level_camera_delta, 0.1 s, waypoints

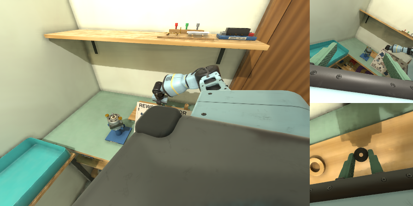R 52 570 685, 13 93 34, 94 0 -35, 32. L -374 163 -278, -17 7 98, 96 -21 18, 110. Base. Head -61 39. Camera 634, 0 63 78, 100 0 0

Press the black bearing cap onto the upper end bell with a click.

R478435483500491500491 L500500500499500500500 B500500500 E503500
